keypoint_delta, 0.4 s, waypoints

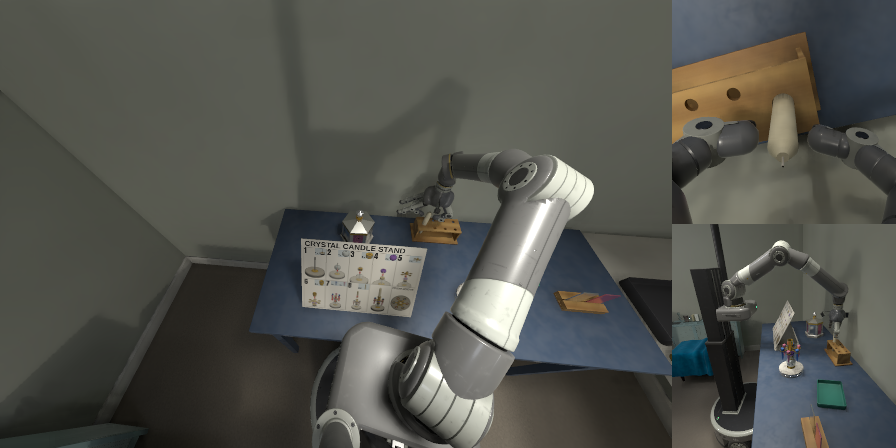R 407 778 618, 0 100 -1, -92 0 39, 35, tips 0 -30 158, 30 122 159, 0 28 160, -30 125 157. Base. Camera 905, 0 80 60, 100 0 0

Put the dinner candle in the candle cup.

R501522499504500500496500504t500500500i500502498m500501499r500500500 B501500500
